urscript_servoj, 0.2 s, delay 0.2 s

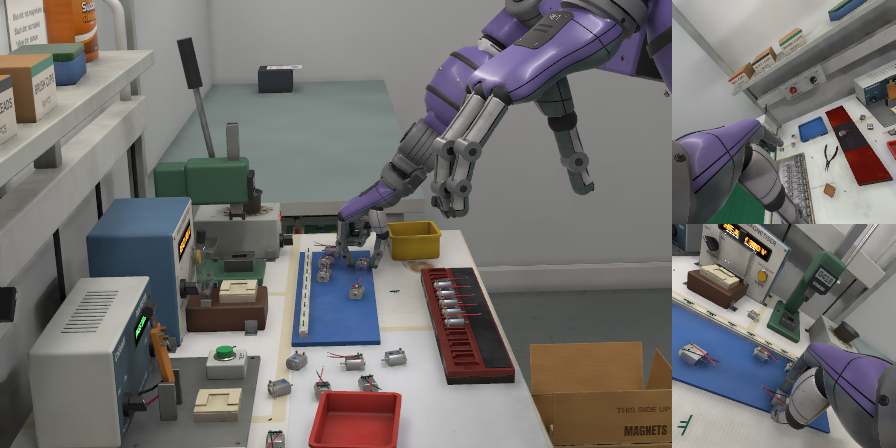R joints 42 100 -64 95 27 -14 91, 355 -595 24, 0 0 -100, 87 -50 0, 12, tips 15 28 125, 15 66 125, 6 44 74, -10 41 66. L joints 94 42 -21 108 53 -115 31, 534 264 370, 0 0 -100, -100 0 0, 96, tips 15 12 123, 21 -106 124, 4 -106 125, -13 -107 122. Torso joints 405. Base. Camera 903 948 570, -30 -91 -28, -95 32 -3
servoj([0.7283, 1.7521, -1.1256, 1.6576, 0.4689, -0.2489, 1.5925]) # right
rq_move(223) # right
set_thumb([0.015, 0.028, 0.125]) # right
set_index([0.015, 0.066, 0.125]) # right
set_middle([0.006, 0.044, 0.074]) # right
set_ring([-0.010, 0.041, 0.066]) # right
servoj([1.6433, 0.7395, -0.3706, 1.8803, 0.9270, -2.0047, 0.5338]) # left
rq_move(0) # left
set_thumb([0.015, 0.012, 0.123]) # left
set_index([0.021, -0.106, 0.124]) # left
set_middle([0.004, -0.106, 0.125]) # left
set_ring([-0.013, -0.107, 0.122]) # left
set_torso([0.405])
set_base([0.000, 0.000, 0.0000])

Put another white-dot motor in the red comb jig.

servoj([0.7277, 1.7521, -1.1248, 1.6572, 0.4700, -0.2488, 1.5918]) # right
rq_move(255) # right
set_thumb([0.015, 0.033, 0.124]) # right
set_index([0.015, 0.062, 0.125]) # right
set_middle([0.006, 0.044, 0.075]) # right
